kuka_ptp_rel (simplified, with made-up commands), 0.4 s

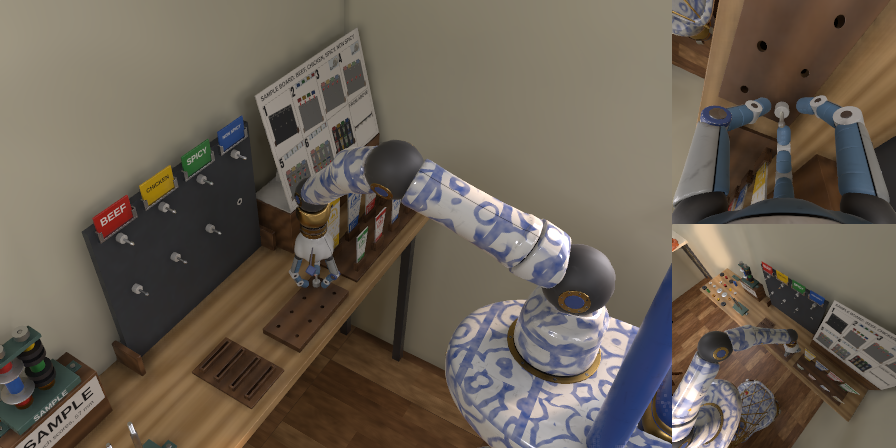R joints -10 63 -26 81 34 44 -27, 601 -64 36, 0 0 -100, 100 -4 0, 35, tips 0 -26 146, 22 12 146, -22 12 146. Torso joints 592. Base. Camera 38 791 1088, 39 -65 -65, -86 -51 0

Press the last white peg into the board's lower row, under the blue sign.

PTP_REL {A1 0.17, A2 0.43, A3 0.33, A4 0.19, A5 0.18, A6 -0.69, A7 -0.23}
GRIP(24.4)
SET_thumb({thumb_x 0.0, thumb_y 4.4, thumb_z -2.0})
SET_index({index_x -7.2, index_y -4.1, index_z -3.0})
SET_middle({middle_x 7.2, middle_y -4.1, middle_z -3.0})
